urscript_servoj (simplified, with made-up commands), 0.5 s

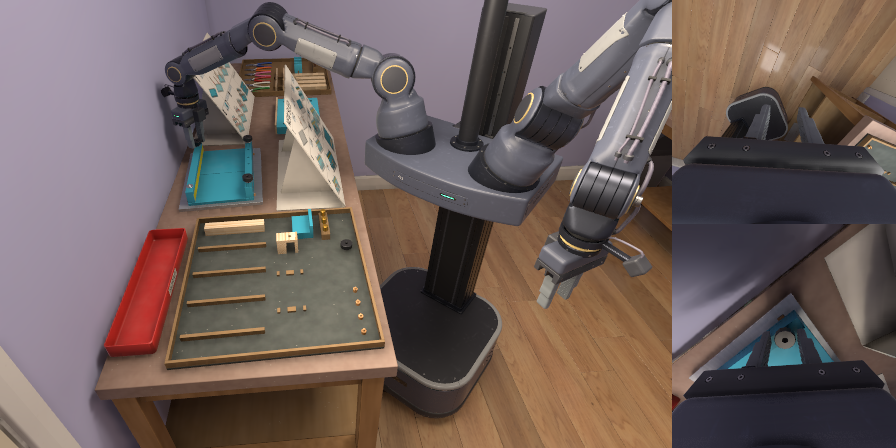R joints 51 54 -23 46 11 65 10, 357 -725 75, 1 0 -100, -97 -26 -1, 37. L joints 26 21 3 113 -29 42 -118, 378 370 141, 0 0 -100, 91 -42 0, 39. Torso joints 586. Base. Camera 1025 400 713, -61 -50 -62, -64 77 0
right: servoj([0.8838, 0.9416, -0.4067, 0.7946, 0.1872, 1.1272, 0.1767])
right: rq_move(168)
left: servoj([0.4607, 0.3585, 0.0439, 1.9671, -0.5119, 0.7306, -2.0515])
left: rq_move(164)
set_torso([0.586])
set_base([0.000, 0.000, 0.0000])

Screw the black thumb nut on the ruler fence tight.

right: servoj([0.9247, 0.9339, -0.3022, 0.7875, 0.0921, 1.1288, -0.3720])
set_base([0.000, 0.000, 0.0005])
